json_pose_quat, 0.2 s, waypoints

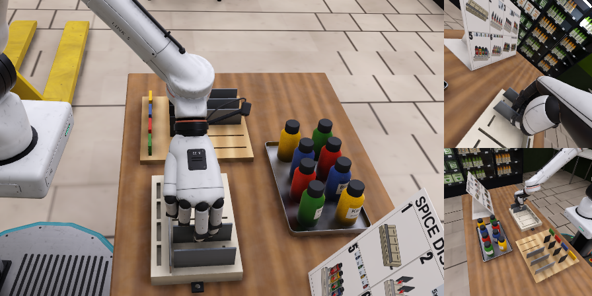R 545 -236 917, -2 -4 -100, 16 -99 4, 0, tips 21 56 176, 34 77 178, 9 76 178, -14 61 80, -31 60 72. Base. Camera 534 -839 1644, 5 76 -65, 100 -1 6
{"arm": {"position": [0.545, -0.236, 0.917], "rotation": [0.021, 0.997, 0.080, -0.013], "gripper": 0.000, "thumb": [0.021, 0.056, 0.176], "index": [0.034, 0.077, 0.178], "middle": [0.009, 0.076, 0.178], "ring": [-0.014, 0.061, 0.080], "little": [-0.031, 0.060, 0.072]}, "base": [0.000, 0.000, 0.000]}

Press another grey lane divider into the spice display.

{"arm": {"position": [0.545, -0.235, 0.918], "gripper": 0.001, "thumb": [0.021, 0.055, 0.176], "index": [0.034, 0.079, 0.178], "middle": [0.008, 0.077, 0.177], "ring": [-0.015, 0.061, 0.079], "little": [-0.030, 0.059, 0.073]}, "base": [0.001, 0.000, 0.000]}
